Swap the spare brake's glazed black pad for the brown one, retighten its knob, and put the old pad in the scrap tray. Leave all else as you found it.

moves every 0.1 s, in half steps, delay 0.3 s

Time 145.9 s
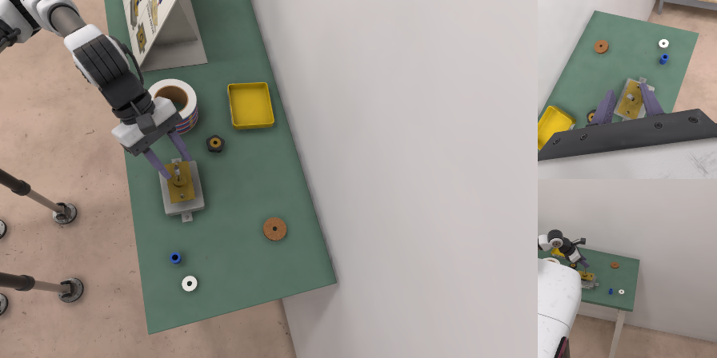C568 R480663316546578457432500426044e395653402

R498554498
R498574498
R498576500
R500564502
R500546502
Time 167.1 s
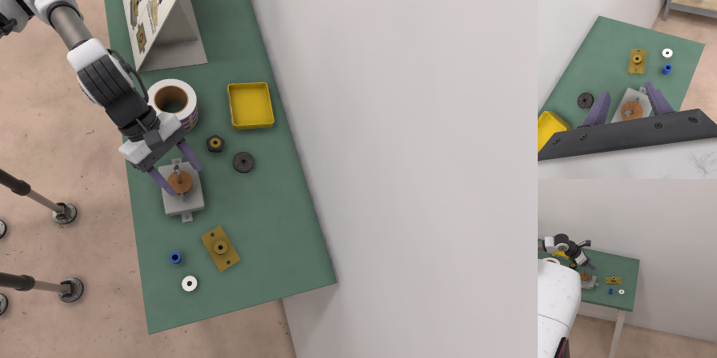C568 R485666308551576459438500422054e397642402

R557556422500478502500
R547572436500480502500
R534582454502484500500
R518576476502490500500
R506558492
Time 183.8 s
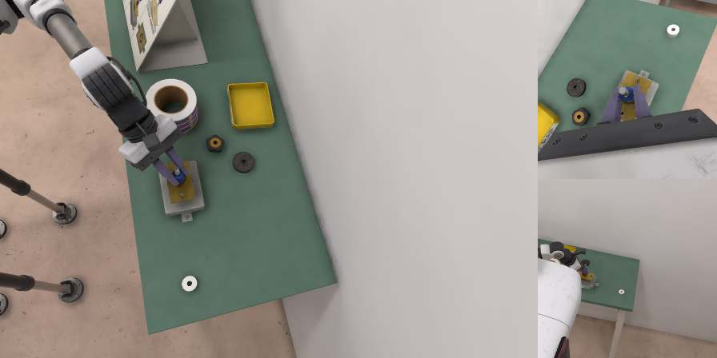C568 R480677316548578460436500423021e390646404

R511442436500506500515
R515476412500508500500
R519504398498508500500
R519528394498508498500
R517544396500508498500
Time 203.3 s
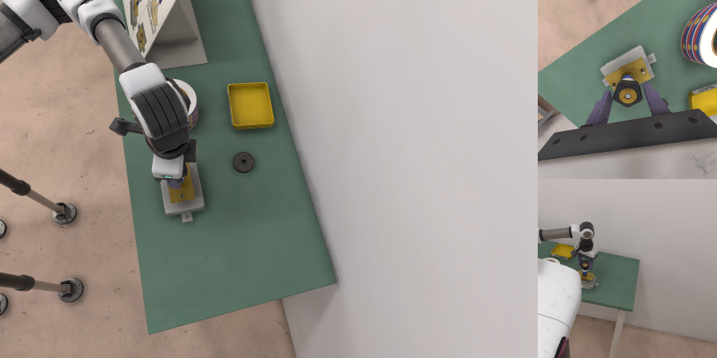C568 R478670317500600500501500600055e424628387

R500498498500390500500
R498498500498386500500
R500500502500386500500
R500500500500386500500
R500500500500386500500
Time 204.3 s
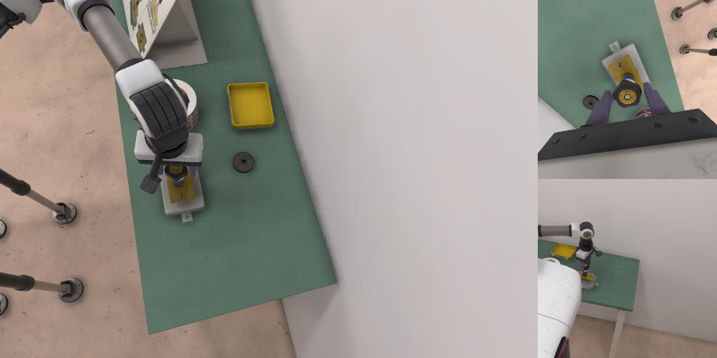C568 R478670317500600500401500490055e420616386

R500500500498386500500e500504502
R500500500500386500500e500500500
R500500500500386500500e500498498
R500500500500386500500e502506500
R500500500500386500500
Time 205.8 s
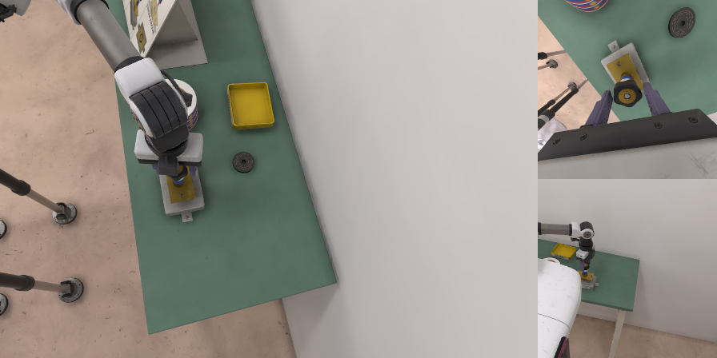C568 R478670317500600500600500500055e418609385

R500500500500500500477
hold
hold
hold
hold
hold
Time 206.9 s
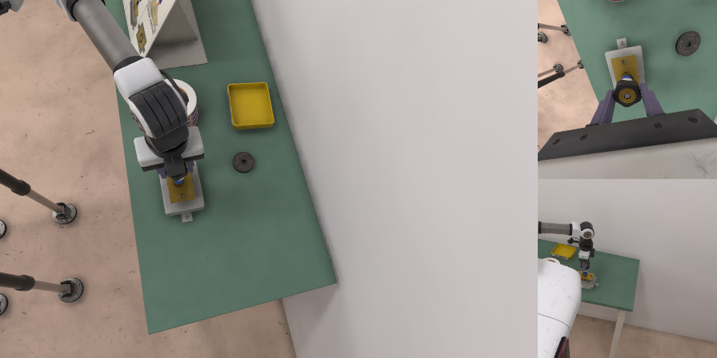C568 R478670317500600500596500528044e417606384

R500500500500614500500
R500500500500614500500
R500500500500614500500
R500500500500614500500e510536504
R500500500500616500500
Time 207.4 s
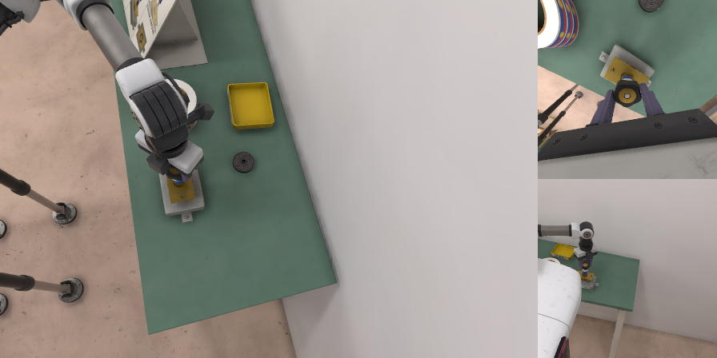C568 R478670317500600500580500440044e420616386

R502500500500616500500
R502500500500614498500
R502500500500614498500e502508500
R502500500500614500500e500498500
R502500500500614498500
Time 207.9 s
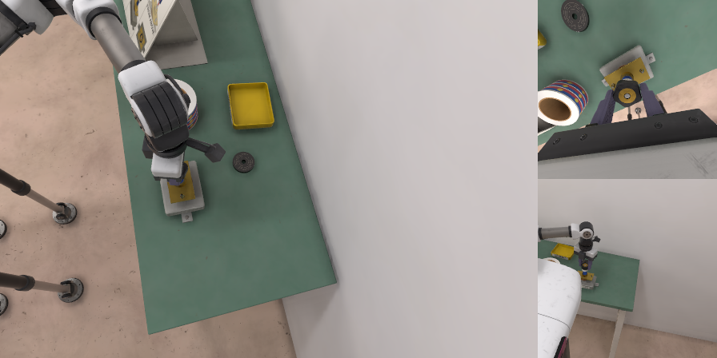C568 R478670317499600500487500401044e422624387

R502500498500614498500e502506500
R500500498500614500500e498492500
R500500498500616498500
R500500498500616498500
R500500498500614500500e498492500
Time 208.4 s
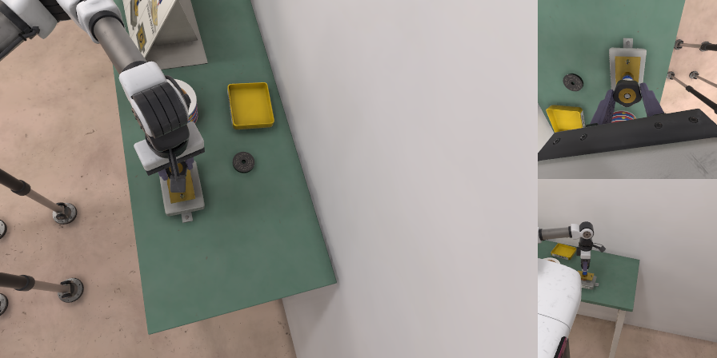C568 R478670317500600500412500452044e423626387

R500500498498614500500e494486502
R500502498498614500500
R500502498500616500500e500500500
R500502498500616500500e498492500
R498502498498606500500
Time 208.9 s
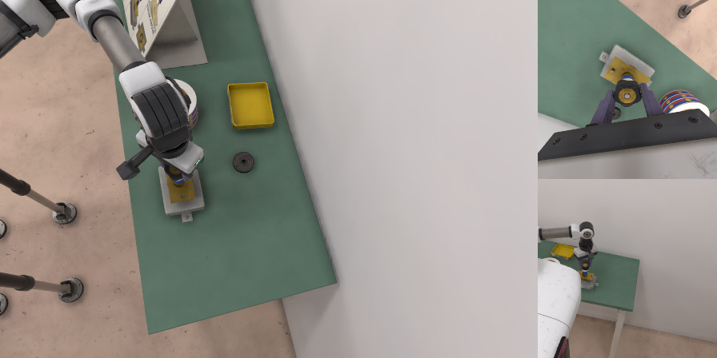C568 R478670317500600501414499551044e423625387

R498500498498568500500
hold
hold
R498500500498500500500
hold
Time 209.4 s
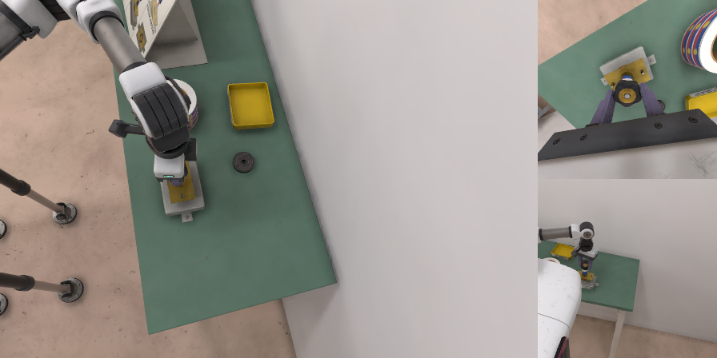C568 R478670317500600501499499600044e423626387

hold
R498500498500500500514
R498500498500500500512
hold
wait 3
R500500502498492500500
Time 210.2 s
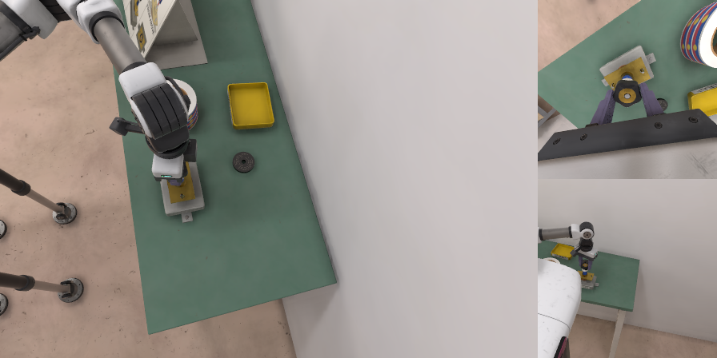C568 R478670317500600501502499600047e423627387

R500500502500452500500
R500500500500410500500
R500500498500390500500
R500500500500386500500
R502500502500386500500
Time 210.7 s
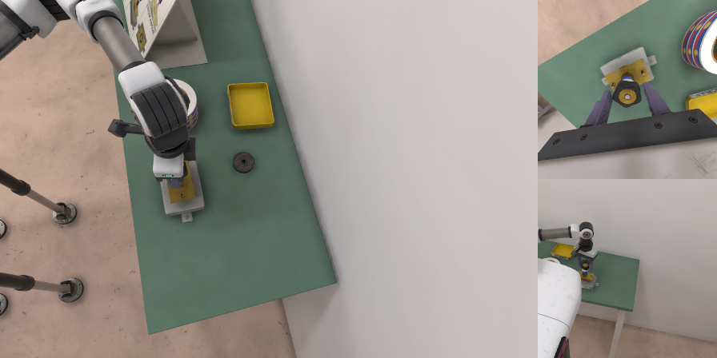C568 R478670317500600500488500599056e423626387

R500500500498386500500
R500500500498386500500
R500500500500386500500
R500498500500386500500
R500500500500386500500e496488498
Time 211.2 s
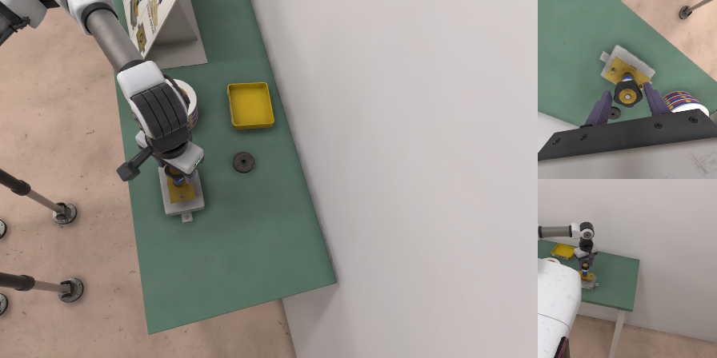C568 R478670317500600500413500550056e421618387

R500500500498386500500
R500500500498386500500e500502500
R500498500500386500500e502506502
R500500500500386500500e502502500
R500500500500386500500e502504500
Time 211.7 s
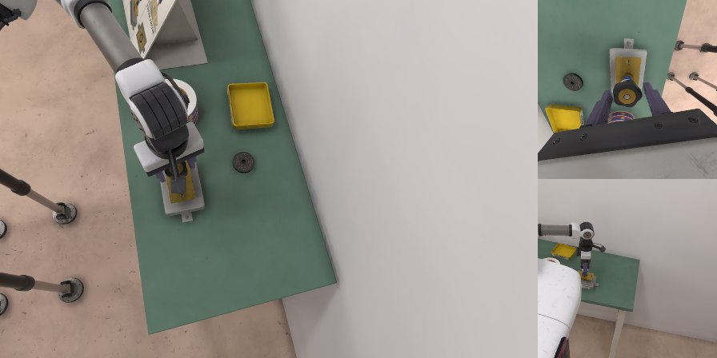C568 R478670317500600500413500450056e419612385

R500500500500386500500
R500500500500386500500e500498498
R500500500500384500500e500500500
R500502500498384500500e500500500
R500500500500386500500e502506502
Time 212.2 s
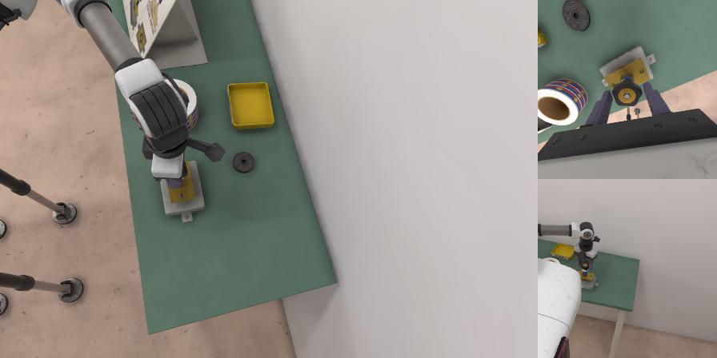C568 R478670317500600500499500400056e419612386

R500500500500386502500
R500500500500386502500e500496498
R500498500500386500500e500500500
R500500500500394500500
R500500500500432500500
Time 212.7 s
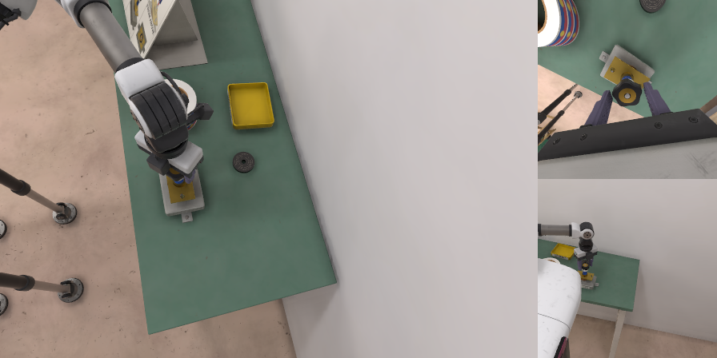C568 R478670317500600500591500459056e419612385

R500500500500474500500
hold
R500500500500500500477
hold
hold
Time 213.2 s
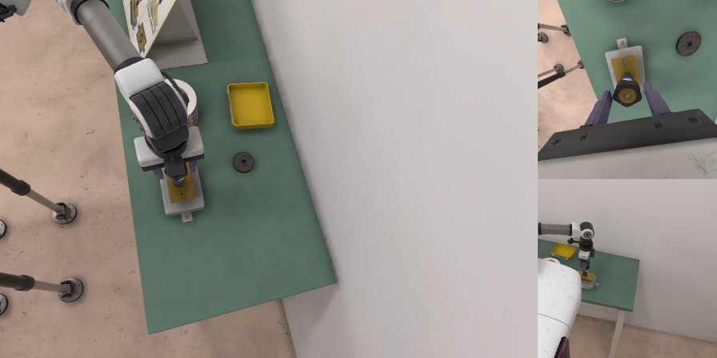C568 R478670317500600500595500530056e418609385

hold
hold
hold
R500500500500508500500
R500500500500546500500
R500500500500588500500e510536508
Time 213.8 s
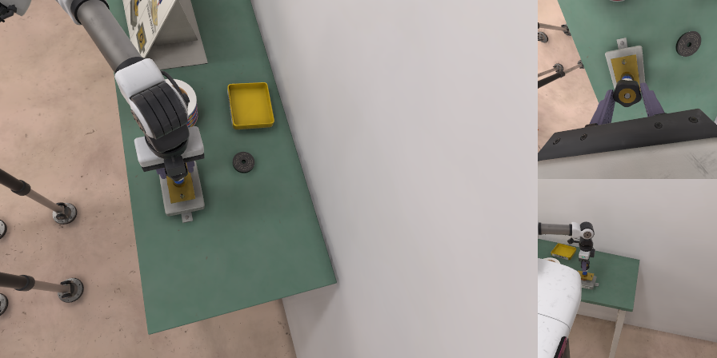C568 R478670317500600500595500530045e418609385

R500500500500610500500
R500500500500614500500
R500500500500614500500
R500500502500614500500
R500500500500616498500
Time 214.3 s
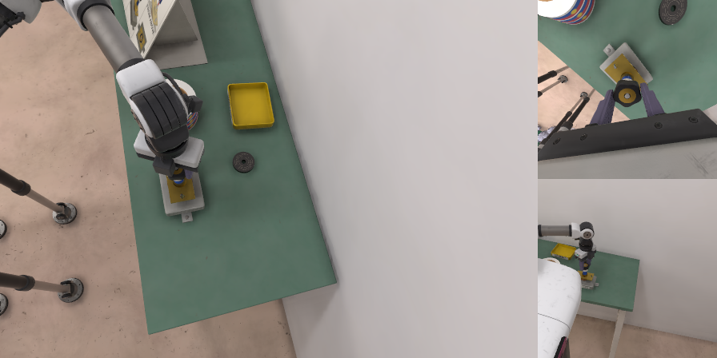C568 R478670317500600500594500467045e420615386

R500500500500616498500
R500500500500614500500e510536502
R502500500500614500500
R502500500500614500500e500504502
R502502500500614500500e498492500
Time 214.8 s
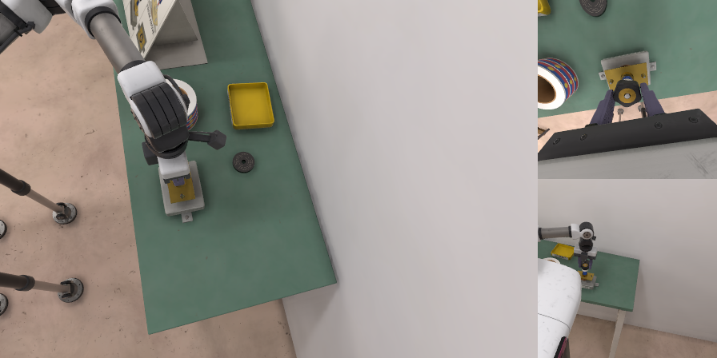C568 R478670317500600500518500402045e422623387

R502502500500614500500
R502502500500614500500e500500500
R500502498498614500500e496488500
R500502498498614500500
R500502498500616500500e504512500
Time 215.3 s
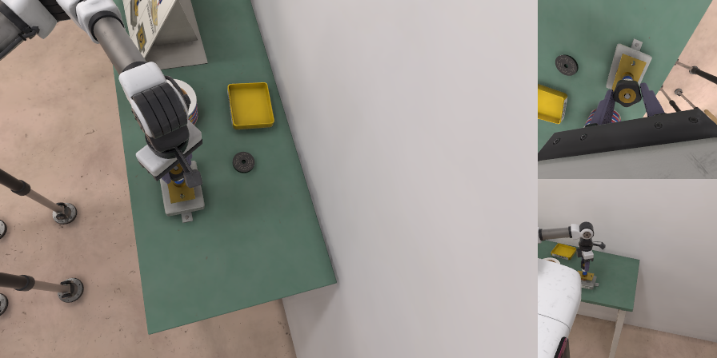C568 R478670317500600500424500435045e423627387

R500502498500616500500e500498500
R500502498498614500500
R500502498500614500500
R500502498500616500500e500498500
R500502498498616500500e494486502
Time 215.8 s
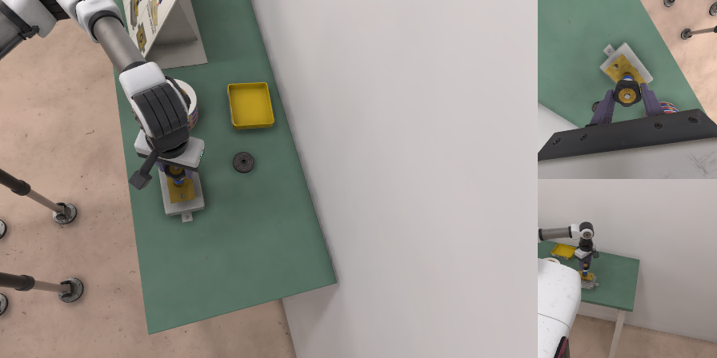C568 R478670317500600500406500533045e423626387

R500502498500614500500
R498502498500606500500
R498502498498568500500
R498502500498526500500
hold
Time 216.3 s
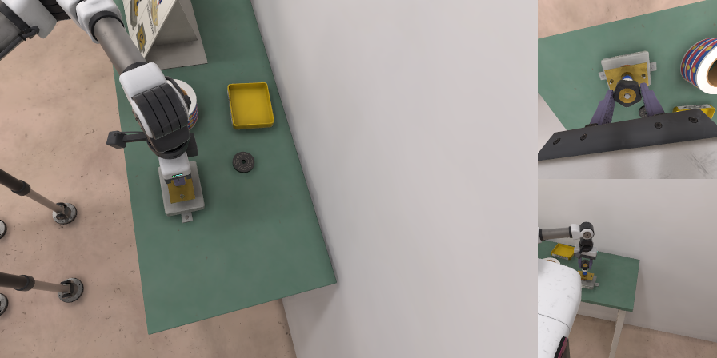C568 R478670317500600501471499596045e423626387

hold
R498502498498500500514
R498502498498500500511
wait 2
R500500502500490500500
R502500502500452500500
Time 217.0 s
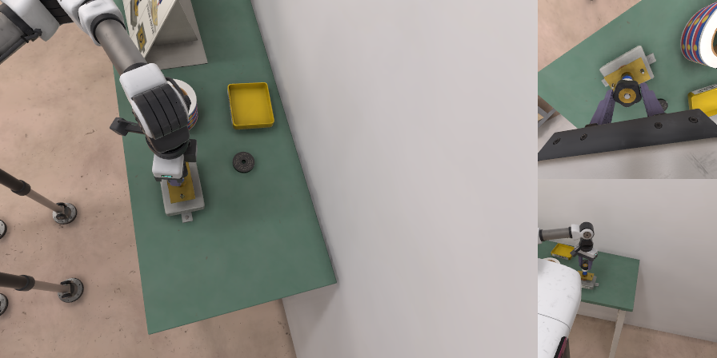C568 R478670317500600501502499600045e424628387

R502500500500412500500
R500498500500390500500
R500498500500386500500
R498500500500386500500
R500500500500386500500
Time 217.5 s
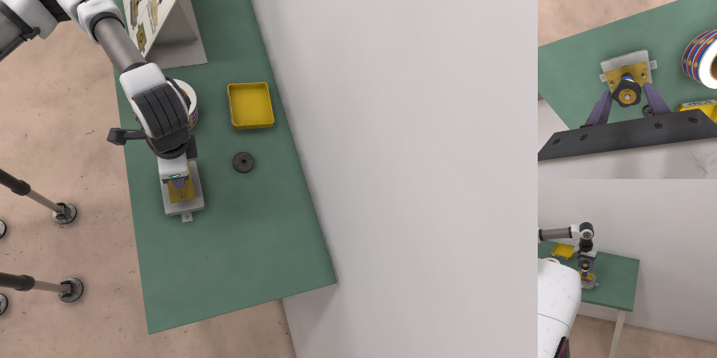C568 R478671317500600500469500595056e423626387

R500500500500386500500
R500500500500386500500
R500498500498386500500
R500498500498386500500
R500500500500386500500e496484496
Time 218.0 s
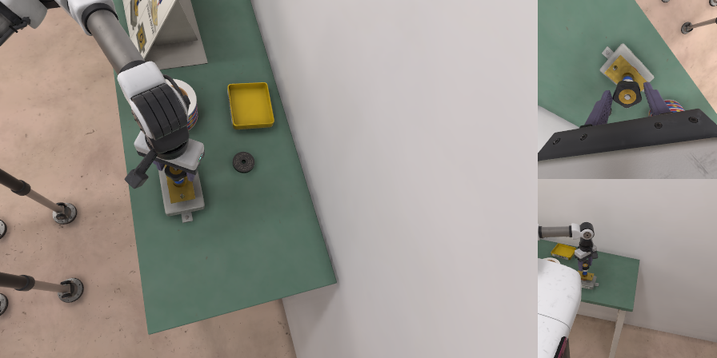C568 R478671317500600500405500531056e421618386

R500500500500386500500e500498498
R500500500500386500500e500500500
R500500500500386500500e502504500
R500500500500386500500
R500500500500384500500e502508502
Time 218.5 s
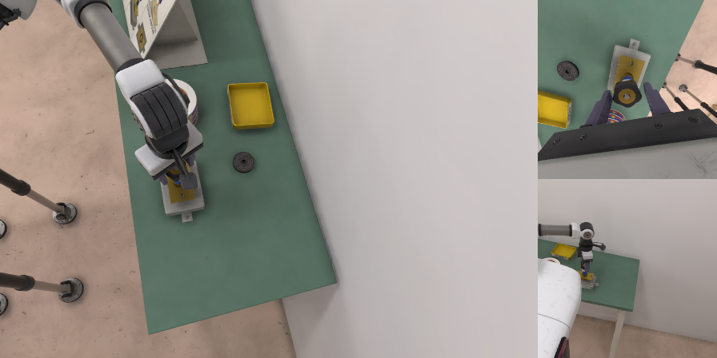C568 R478671317500600500433500426056e419612386

R500500500500384500500
R500502500500386500500e498492498
R500500500500386500500e500502500
R500500500500386500500
R500500500500386500500e502506502
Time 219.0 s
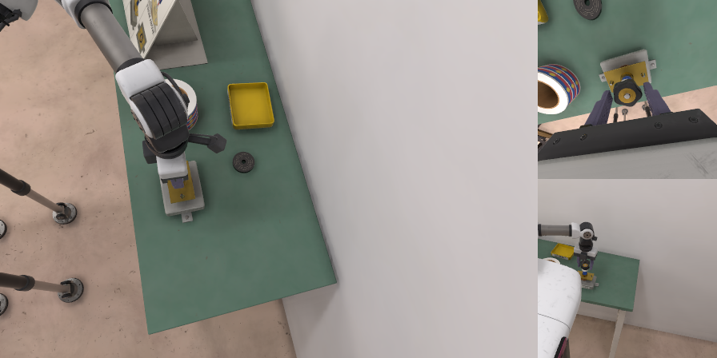C568 R478670317500600500521500402056e419612386

R500498500500386500500e502504502
R500500500500386500500
R500500500500394502500
R500500500500432500500
R500500500500474500500
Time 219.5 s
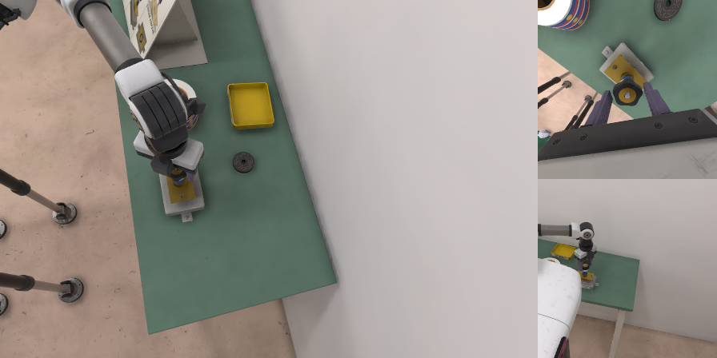C568 R478670317500600500598500479056e419612386

hold
R500500500500500500477
hold
hold
hold
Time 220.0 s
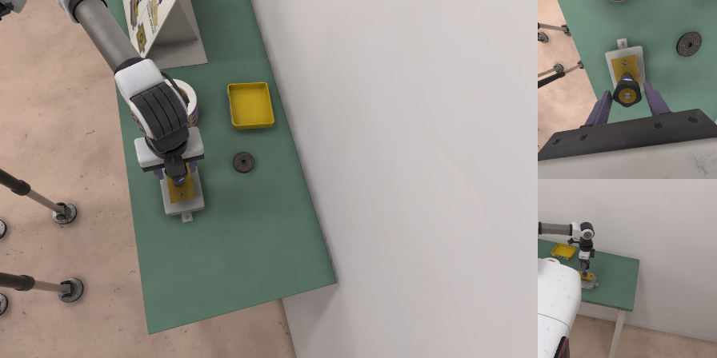C568 R478671317500600500595500530056e418607384

hold
hold
R500500500500508500500
R500500500500548500500
R500500500500588500500
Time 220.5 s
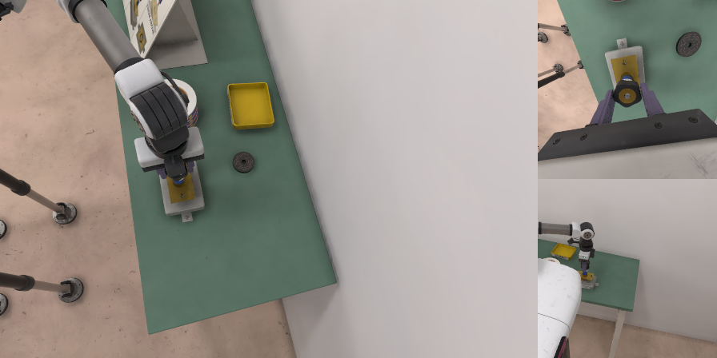C568 R478671317500600501595500530044e418607384

R500500500500610500500e510544512
R500500500500614500500
R500500500500614500500
R500500500500614500500
R500500500500614500500
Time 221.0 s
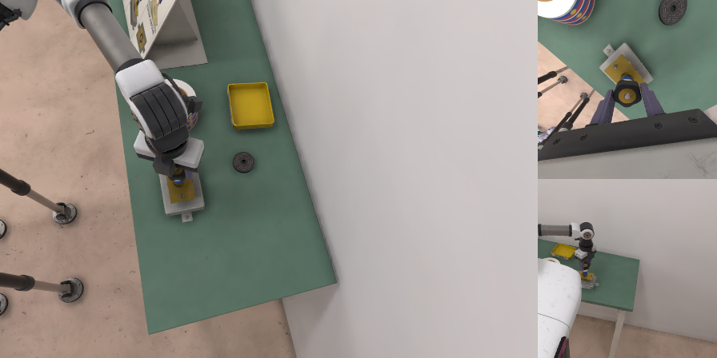C568 R478671317500600500594500467044e419613386

R500500500500614500500
R500500500500614500500
R500500500500614500500e510536502
R500500500500616500500
R500500500500616498500e502508500
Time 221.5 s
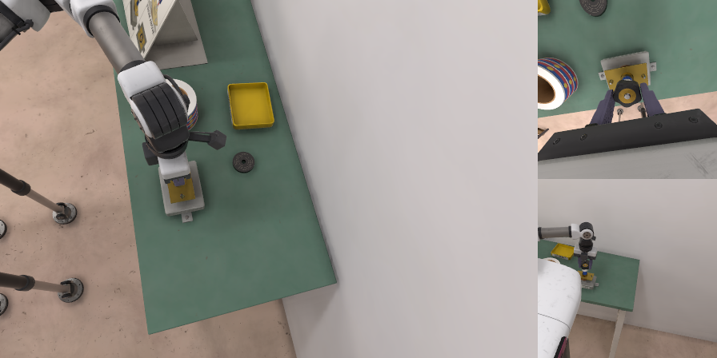C568 R478671317500600500529500404044e421621387

R502500500500614498500e498488498
R500500500500614500500
R500500500500614500500
R500500498500614500500e500498500
R500500498500614498500e498492500
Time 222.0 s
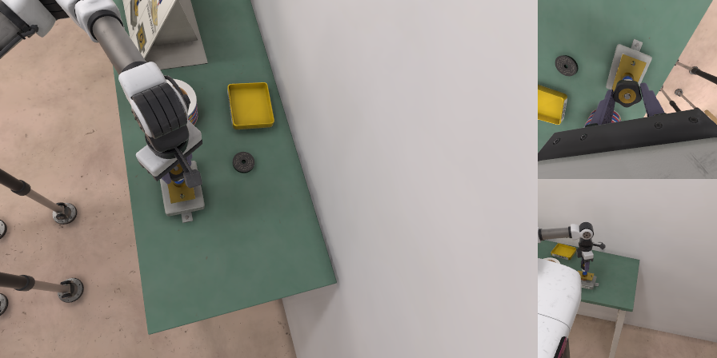C568 R478671317500600500424500435044e423626387

R500500498500616498500
R500500498500616498500e500500500
R500500498500614498500e496488500
R500500498500614498500
R500500498498616498500e500510502
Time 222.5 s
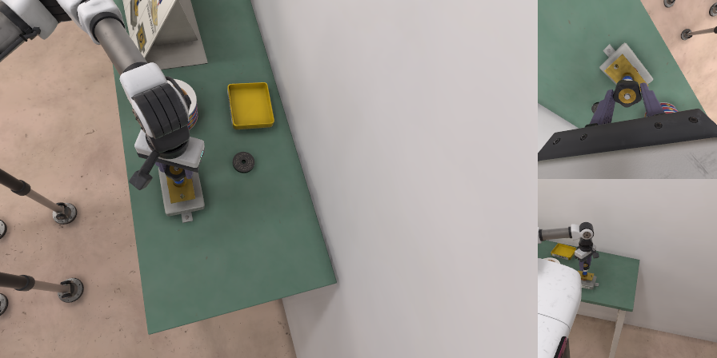C568 R478671317500600500406500533044e423627387

R500500498498616500500e496492502
R500500498498606500500
R500500498498568500500
hold
hold
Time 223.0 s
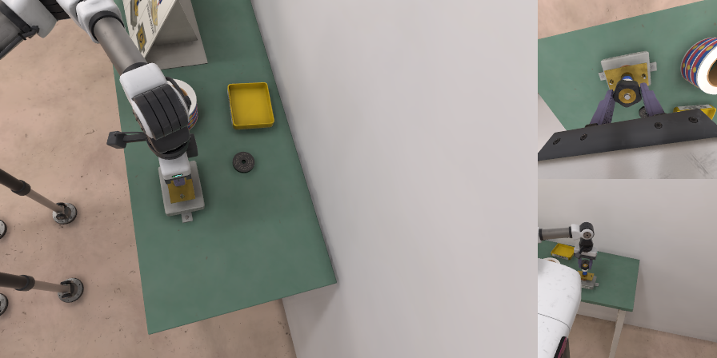C568 R478671317500600501481499598044e423626387

hold
R500500500498500500514
R500500500498500500511
hold
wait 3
R500500500500474500500
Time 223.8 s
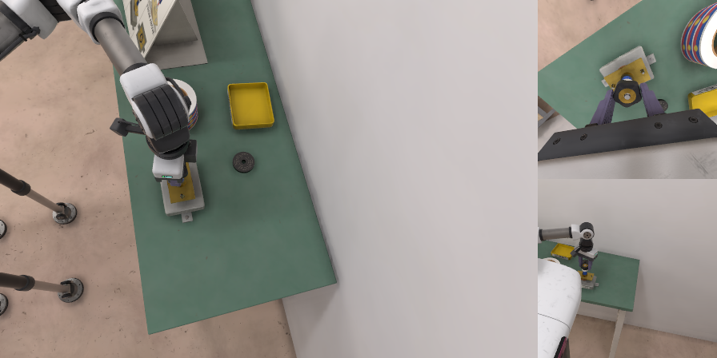C568 R478671317500600501501499600048e423627387

R500500500500430500500
R498500500500398500500
R498500500500388500500
R500500500500386500500
R500500500500386500500
